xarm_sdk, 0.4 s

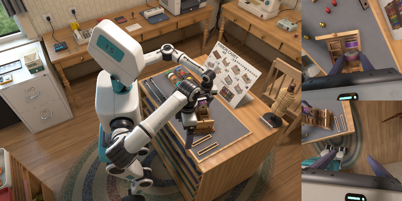R 326 -296 416, 0 0 -100, 0 -100 0, 128. L 550 95 95, -1 0 -100, 100 -4 -1, 55. Base. Camera 174 -797 1212, 3 66 -75, 99 -11 -6
right.set_servo_cartesian([326.0, -295.6, 416.4, -180.0, 0.0, 0.0])
right.set_gripper_position(850)
left.set_servo_cartesian([549.5, 94.8, 95.3, -179.5, -0.3, 87.5])
left.set_gripper_position(364)
base.move(0.0, 0.0, 0.0)

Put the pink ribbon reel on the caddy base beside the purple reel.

left.set_servo_cartesian([555.1, 100.8, 70.9, -180.4, -0.3, 88.0])
left.set_gripper_position(464)
